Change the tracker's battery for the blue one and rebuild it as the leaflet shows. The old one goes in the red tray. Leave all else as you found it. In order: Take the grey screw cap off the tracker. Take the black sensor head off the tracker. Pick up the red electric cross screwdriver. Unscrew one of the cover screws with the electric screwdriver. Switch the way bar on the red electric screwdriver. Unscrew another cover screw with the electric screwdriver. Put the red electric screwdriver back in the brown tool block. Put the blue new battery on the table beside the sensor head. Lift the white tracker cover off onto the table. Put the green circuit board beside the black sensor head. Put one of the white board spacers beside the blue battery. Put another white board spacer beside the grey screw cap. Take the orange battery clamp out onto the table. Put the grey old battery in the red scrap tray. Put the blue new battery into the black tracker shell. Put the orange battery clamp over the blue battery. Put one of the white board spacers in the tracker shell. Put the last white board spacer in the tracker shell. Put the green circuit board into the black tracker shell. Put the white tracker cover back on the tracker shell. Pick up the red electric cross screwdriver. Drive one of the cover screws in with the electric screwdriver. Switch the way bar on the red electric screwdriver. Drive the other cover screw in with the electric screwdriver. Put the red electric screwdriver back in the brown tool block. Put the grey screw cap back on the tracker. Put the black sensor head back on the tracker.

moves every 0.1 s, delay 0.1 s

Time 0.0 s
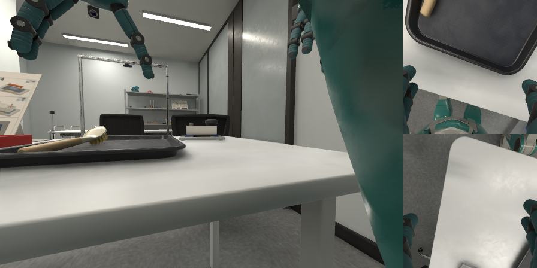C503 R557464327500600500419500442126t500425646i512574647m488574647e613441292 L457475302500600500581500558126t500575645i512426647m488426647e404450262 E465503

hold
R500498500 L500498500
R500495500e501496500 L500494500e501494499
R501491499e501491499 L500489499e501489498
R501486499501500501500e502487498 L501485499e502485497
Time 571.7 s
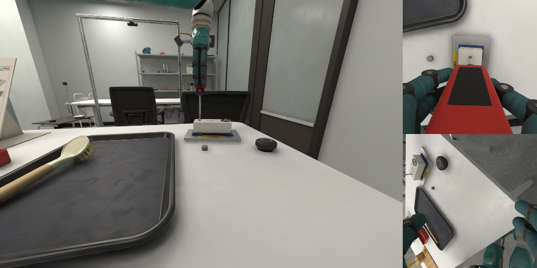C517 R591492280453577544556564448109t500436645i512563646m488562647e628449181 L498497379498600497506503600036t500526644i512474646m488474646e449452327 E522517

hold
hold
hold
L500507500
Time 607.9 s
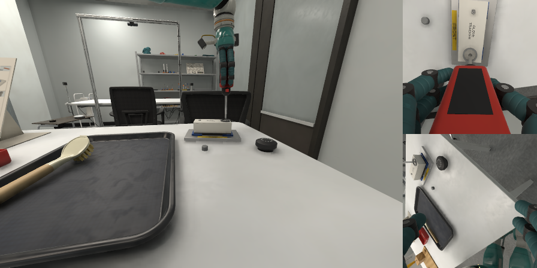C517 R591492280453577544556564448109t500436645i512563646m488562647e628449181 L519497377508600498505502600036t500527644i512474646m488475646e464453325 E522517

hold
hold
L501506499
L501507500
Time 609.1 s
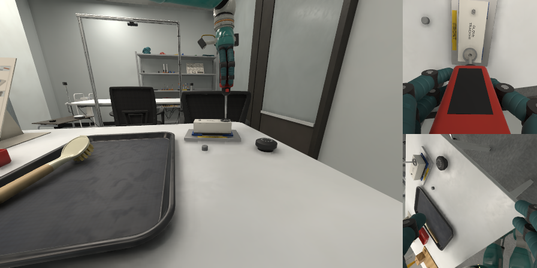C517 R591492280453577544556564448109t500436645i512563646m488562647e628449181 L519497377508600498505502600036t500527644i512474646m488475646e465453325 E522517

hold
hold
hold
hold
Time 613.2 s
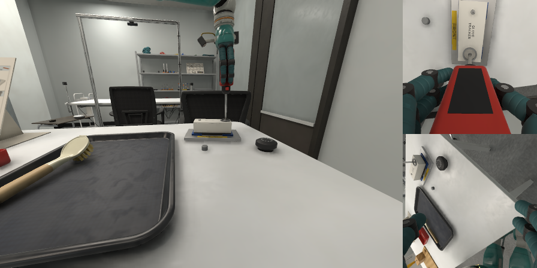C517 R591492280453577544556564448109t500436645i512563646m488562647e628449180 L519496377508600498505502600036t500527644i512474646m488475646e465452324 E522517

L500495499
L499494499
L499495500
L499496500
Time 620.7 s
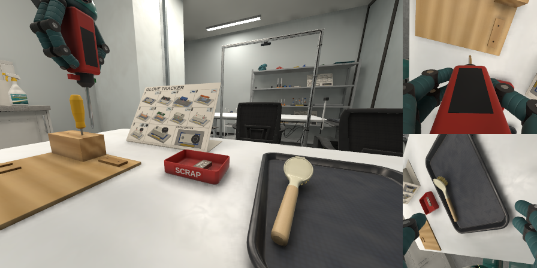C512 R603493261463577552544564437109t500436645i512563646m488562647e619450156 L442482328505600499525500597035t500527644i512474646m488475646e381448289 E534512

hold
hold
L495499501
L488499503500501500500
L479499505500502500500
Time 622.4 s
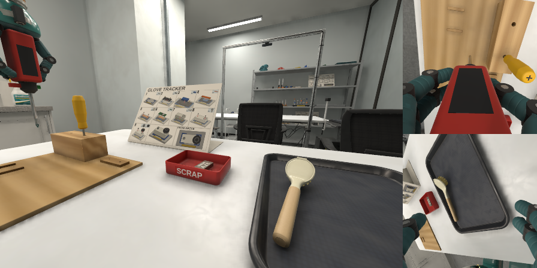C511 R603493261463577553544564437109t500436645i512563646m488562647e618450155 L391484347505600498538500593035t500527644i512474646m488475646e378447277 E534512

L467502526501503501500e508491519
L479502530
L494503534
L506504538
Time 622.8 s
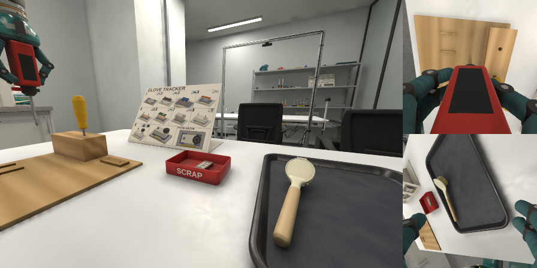C511 R603493261464577553544564437109t500436645i512563646m488562647e618450155 L381485359505600498540500592035t500527644i512474646m488475646e382445288 E534512

L513504538
L512505532500501500500
L508506522
L505505512
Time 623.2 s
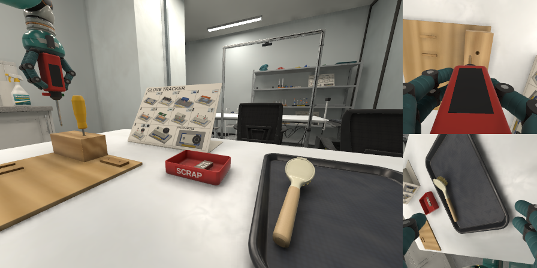C511 R603494261463577552544564437109t500436645i512563646m488562647e618450155 L385488372505600497541500591035t500527644i512474646m488475646e389446301 E534512

L503503505
L501501501
L500500499501500500500
hold
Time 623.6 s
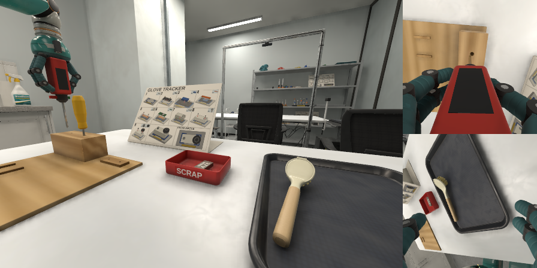C511 R603494261463577552544564437109t500436645i512563646m488562647e618450155 L386489374505600498541500591035t500527644i512474646m488475646e389446302 E534512

hold
hold
L501501501
L501503501
L501504501
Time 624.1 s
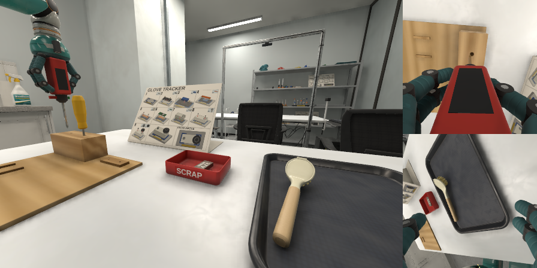C511 R603493261463577553544564437109t500436645i512563646m488562647e618450155 L386490374505600498541499591035t500527644i512474646m488475646e389446302 E534512

L501504501
L501505501
L501505501
L500505500
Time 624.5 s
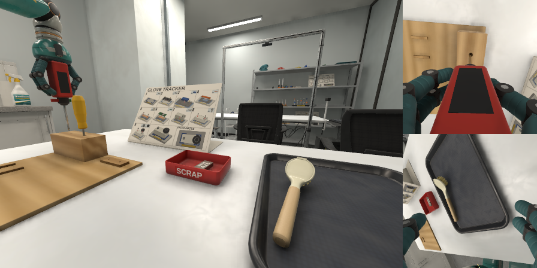C511 R603493261463577552544564437109t500436645i512563646m488562647e618450155 L386492375505600498541499591035t500527644i512474646m488475646e389446302 E534512

L500504500
L500504500
L500504501
L500503501
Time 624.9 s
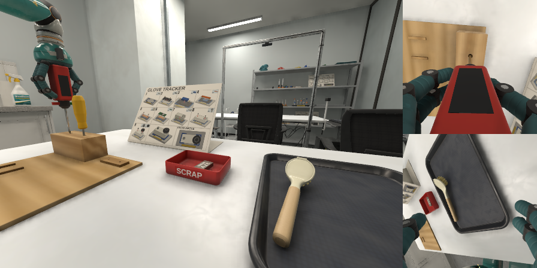C511 R603493261463577553544564437109t500436645i512563646m488562647e618450155 L386495375505600498541499591035t500527644i512474646m488475646e389446302 E534512

L500502500
L500500500
L500499500
hold
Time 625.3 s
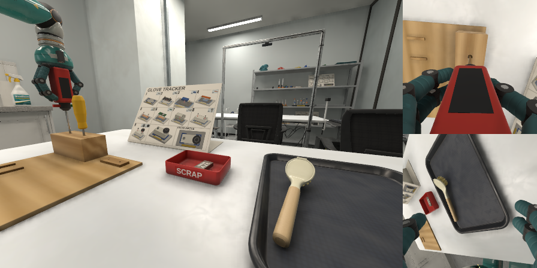C511 R603493261463577552544564437109t500436645i512563646m488562647e618450155 L386496375505600498541500591035t500527644i512474646m488475646e389446302 E534512

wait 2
L500500500
L500501499
L500503499
L500504500
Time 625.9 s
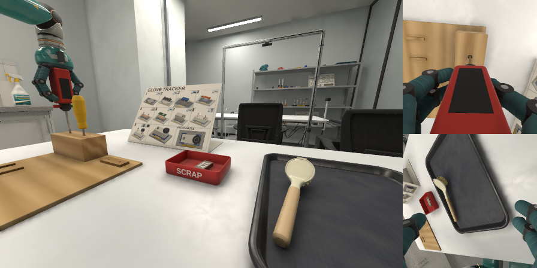C511 R603493261463577553544564437109t500436645i512563646m488562647e618450155 L386496375505600498541499591035t500527644i512474646m488475646e389446302 E534512

L500499500
hold
hold
hold
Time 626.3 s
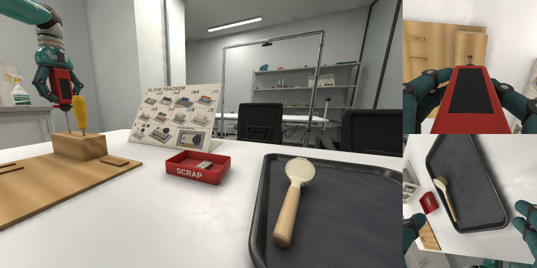C511 R603493260463577552544564437109t500436645i512563646m488562647e618450155 L386496375505600498541500591035t500527644i512474646m488475646e389446302 E534512

L501499500
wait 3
L501499500
L501500500
L501501500
L501501499
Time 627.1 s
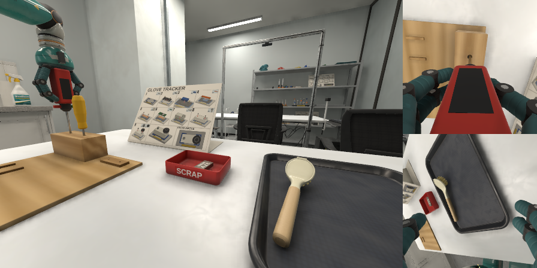C511 R603493261463577552544564437109t500436645i512563646m488562647e618450155 L387497375505600498541500591035t500527644i512474646m488475646e389446302 E534512

L500502499
L500503500
L500504500
L500504500
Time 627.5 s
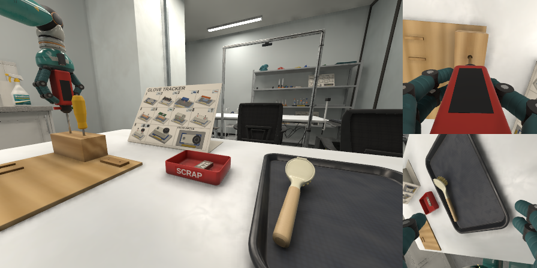C511 R603493261463577553544564437109t500436645i512563646m488562647e618450155 L387498375505600498541500591035t500527644i512474646m488475646e388446301 E534512

L500504500
L500505500
L500505500
L500505500
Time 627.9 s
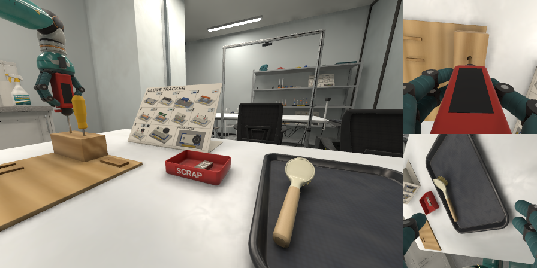C511 R603493261463577553544564437109t500436645i512563646m488562647e618450155 L387501375505600498541500591035t500527644i512474646m488475646e388446301 E534512

L500505500
L500505500
L500504500
L500504500
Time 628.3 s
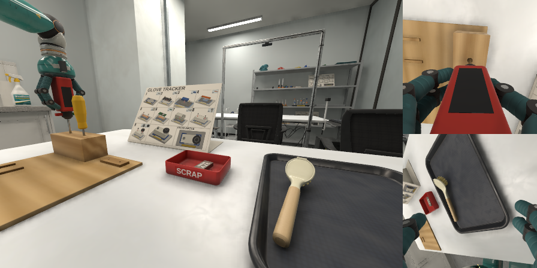C511 R603493261463577552544564437109t500436645i512563646m488562647e618450155 L387503375505600498541500591035t500527644i512474646m488475646e388446301 E534512

L501504500
L501504500
L500504500
L500504499
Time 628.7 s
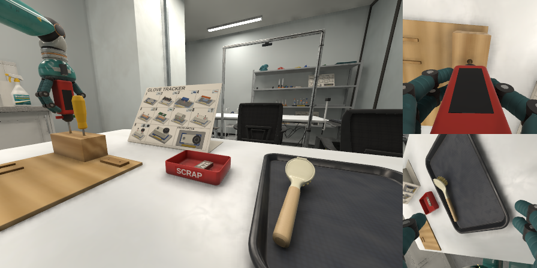C511 R603493261463577553544564437109t500436645i512563646m488562647e618450155 L387506375505600498541500591035t500527644i512474646m488475646e388447301 E534512

L500505499
L500505500
L500505500
L500504500
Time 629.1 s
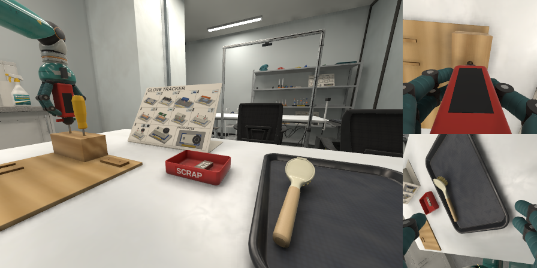C511 R603493261463577552544564437109t500436645i512563646m488562647e618450155 L387508375505600498541500591035t500527644i512474646m488475646e388447301 E534512

L500504500
L500504500
L500504500
hold
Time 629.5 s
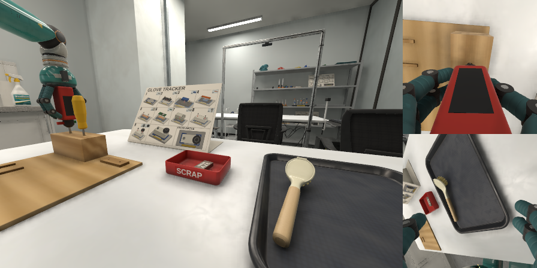C511 R603493260463577553544564437109t500436645i512563646m488562647e618450155 L387510375505600498541499591035t500527644i512474646m488475646e388447301 E534512

L500499500
hold
hold
hold
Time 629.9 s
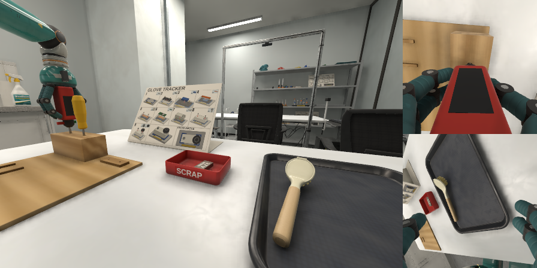C511 R603494261463577552544564437109t500436645i512563646m488562647e618450155 L387510375505600498541500591035t500527644i512474646m488475646e388447301 E534512

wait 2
L501500500t500478493i500518495m500517495
Lt500492498i500506499m500506499
Lt500501500i500499500m500499500
Lt500502500i500498500m500498500
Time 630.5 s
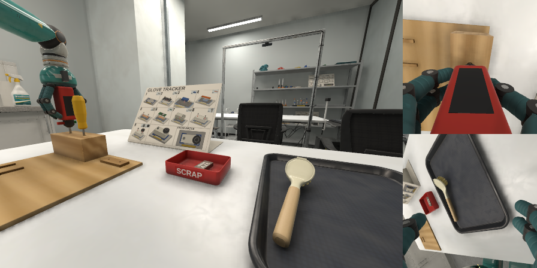C511 R603493261463577553544564437109t500436645i512563646m488562647e618450155 L387510375505600498541499591037t500527644i512473646m488474646e388447301 E534512

Lt500503500i500497500m500497500
Lt500503500i500496500m500496500
Lt500512501i500488500m500489500
Lt500510501
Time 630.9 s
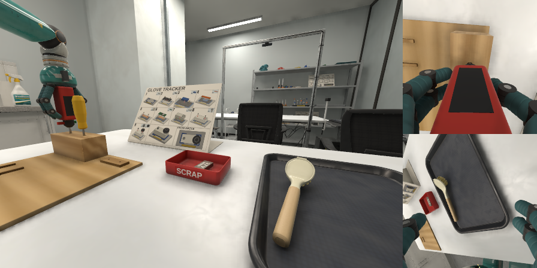C511 R603494261463577553544564437109t500436645i512563646m488562647e618450155 L387510375505600498541499591045t500531644i512469646m488470647e388447301 E534512

Li500492500m500492500
hold
Li500499500
hold
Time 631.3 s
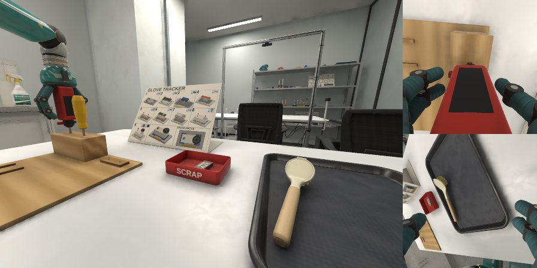C511 R603494261463577553544564437109t500436645i512563646m488562647e618450155 L387510375505600498541499591063t500540645i512460646m488461647e388447301 E534512

hold
L500495501
L500487501500500501500
L500477500
L500469499500500502500
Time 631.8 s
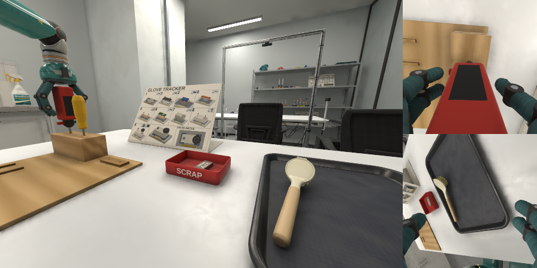C511 R603494261463577552544564437109t500436645i512563646m488562647e618450155 L387504375504600498541500591063t500540645i512460646m488461647e388446301 E534512

L499463499
L500458500501500502500
L501458500501500502500
L500461497
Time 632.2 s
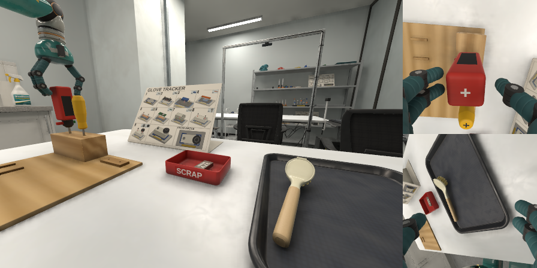C511 R603493261463577553544564437109t500436645i512563646m488562647e618450155 L387487375501600500541500591063t500540645i512460646m488461647e389445302 E534512

L496473485500500501500
L492486471e485496474
L491494462
L495499460500499500500
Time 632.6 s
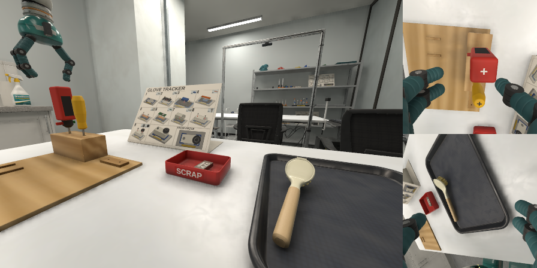C511 R603494260463577553544564437109t500436645i512563646m488562647e618450155 L384479364500600500541500591063t500540645i512460646m488461647e385443293 E534512

L509502463
L523502467499498500500i500501500m500501500
L530502470499497499500e493501476
L533503473500497499500t500499500
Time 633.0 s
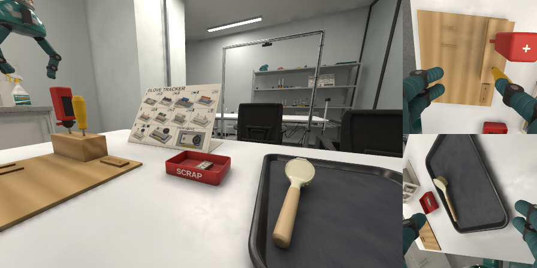C511 R603494261463577552544564437109t500436645i512563646m488562647e618450155 L392480349499600500538500592063t500540645i512460647m488461647e380442278 E534512

L535504476500497499500t500495500i500503500m500503500
L537504479499496500500t500498500i500502500m500501500
L540503484499496500500t500495500i500504500m500504500e500500500
L542501488499496499500t500499500i500501500m500501500
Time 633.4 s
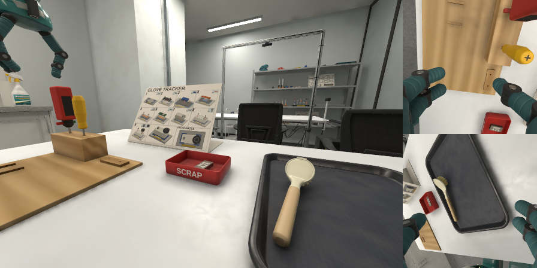C511 R603493261463577553544564437109t500436645i512563646m488562647e618450155 L408481340499600500533500594057t500537645i512463647m488463647e379441274 E534512

L543501490500496499500t500501500i500501500
L543502490500496499500t500501500i500501500
L542502489500497499500e504500515
L539501489499497499500t500499500m500501500
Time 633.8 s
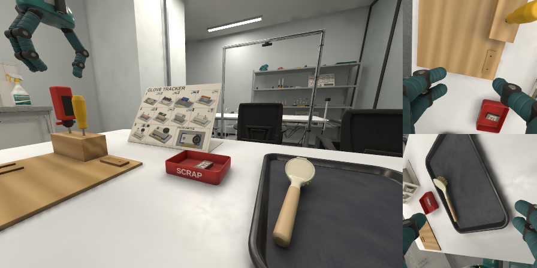C511 R603493261463577552544564437109t500436645i512563646m488562647e618450155 L426482335499600500528500596056t500537645i512464647m488464647e381440279 E534512

L533501491499497499500t500496500i500503500m500503500
L526501493500497500500t500499500i500501500m500501500
L518501495t500496500i500503500m500503500
L510500498t500501500i500501500m500501500
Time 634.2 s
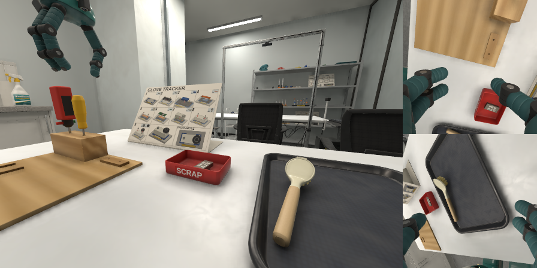C511 R603493261463577552544564437109t500436645i512563646m488562647e618450155 L438482332499600500524500597052t500535646i512465647m488465647e383440285 E534512

L504500499t500501500
hold
L500500500
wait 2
B501497497
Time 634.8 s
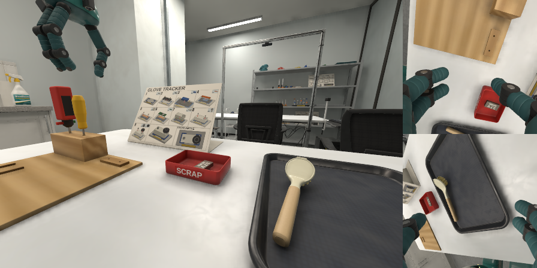C511 R603493261463577553544564437109t500436645i512563646m488562647e618450155 L439482332500600500524500597052t500535645i512466647m488466647e383440285 E534512

B503492491
B504487484
B506482478
B508477472
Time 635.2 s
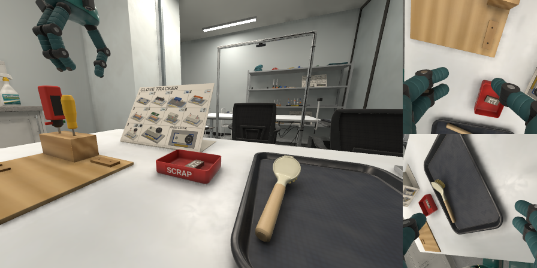C511 R605493259464577553543564436109t500436645i512563646m488562647e619450153 L442482333500600500526500597052t500535645i512466647m488466647e386439287 E534512

B509472467
B509469463
B510466460
B511464458
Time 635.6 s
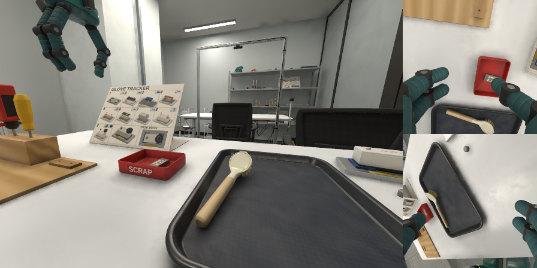C511 R606492255466577554541564435109t500436645i512563646m488562647e618449150 L445481333500600500528500596052t500535645i512466647m488466647e388438289 E534512

B511463457
B511464457
B511465458
B511466460
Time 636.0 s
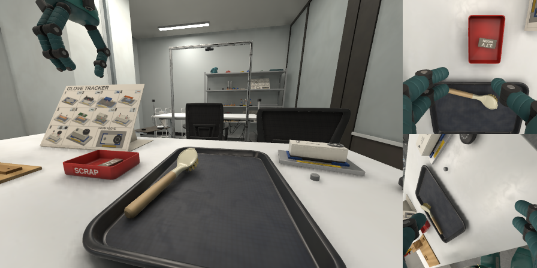C512 R612490254465577554542564436109t500436645i512563646m488562647e624447149 L450479330499600500527500596052t500535645i512466647m488466647e393436285 E534512

B510468462
B509471465
B507475471
B506480476
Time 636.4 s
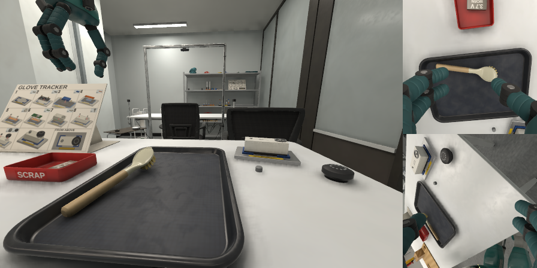C512 R602494260464577553543564436109t500436645i512563646m488562647e615450155 L439482335499600500526500597052t500535645i512466647m488466647e382440289 E534512

B505486482
B503491489
B502496495
hold
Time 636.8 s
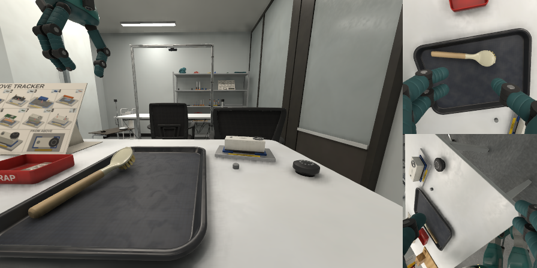C512 R603492262463577553544564437109t500436645i512563646m488562647e618448157 L439480334499600500524500597052t500535645i512466647m488466647e383438287 E534512

hold
hold
hold
hold
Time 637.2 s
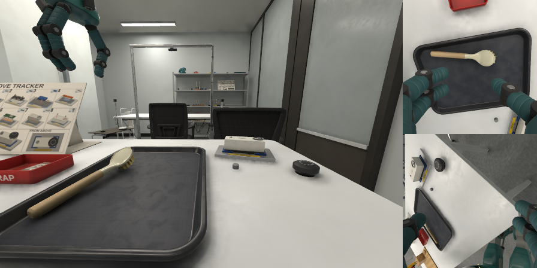C512 R603492263463577552544564437109t500436645i512563646m488562647e618448158 L438480334500600500524500597052t500535645i512466647m488466647e383438287 E534512

E494503
E476511
E456520
E450523
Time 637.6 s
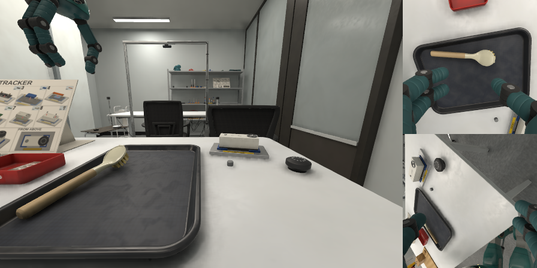C513 R600494259462577551546564438109t500436645i512563646m488562647e618451154 L434483326500600500521500598052t500535645i512466647m488466647e380440278 E530514

E462518
hold
hold
hold
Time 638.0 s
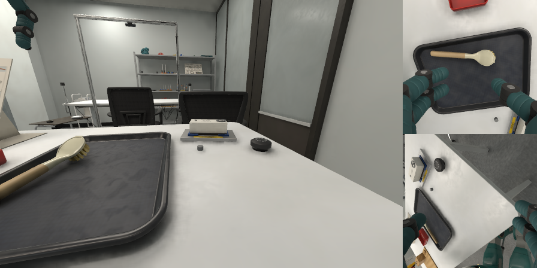C517 R587488282454577544555564447109t500436645i512563646m488562647e623444182 L412476320500600500505500600052t500535645i512466647m488466647e367434263 E522517

hold
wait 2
L505502502t500499500
L510505505
L518509509i500501500m500501500
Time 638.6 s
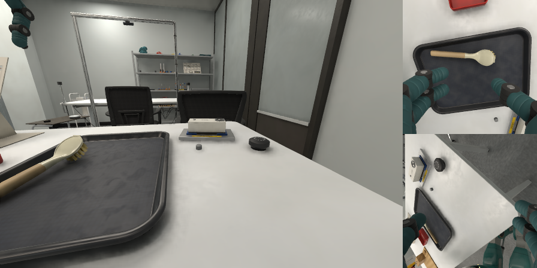C518 R587487283454577544556564447109t500436645i512563646m488562647e623444183 L413477320500600500504500600052t500535645i512466647m488466647e367434264 E522517

L525512512
L531515515t500496499i500504499m500504499
L534516516t500499500i500501500m500501500
L535517515t500495499i500504499m500504499
